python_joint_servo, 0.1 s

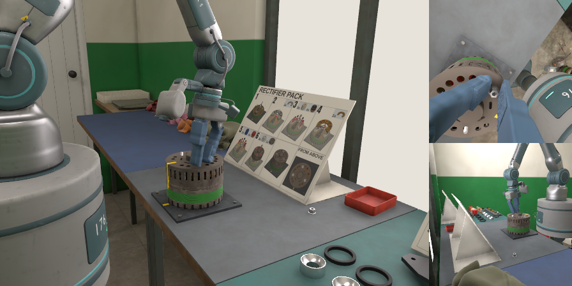R joints -25 28 126 -5 38 -101, 371 148 135, -18 -14 -97, -74 -63 23, 17. Torso joints 255. Camera 328 -632 399, 10 96 -27, 99 -11 0
arm.servo_j([-0.444, 0.494, 2.207, -0.083, 0.661, -1.758])
arm.gripper.move(0.017)
torso.move(0.255)

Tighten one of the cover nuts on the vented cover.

arm.servo_j([-0.457, 0.494, 2.207, -0.120, 0.658, -1.827])
